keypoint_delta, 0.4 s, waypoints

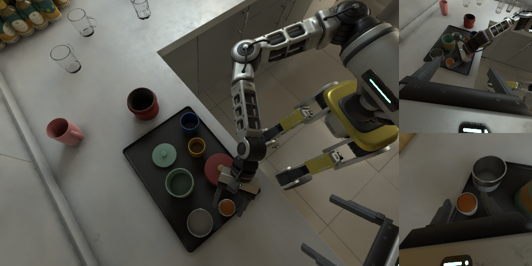R 84 644 -2, -25 67 -70, -94 0 34, 69. L 243 427 -33, -64 55 53, 67 7 74, 110. Camera 1505, 0 94 35, 100 1 0

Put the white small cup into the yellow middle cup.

R502505501499497499499497499 L500500500
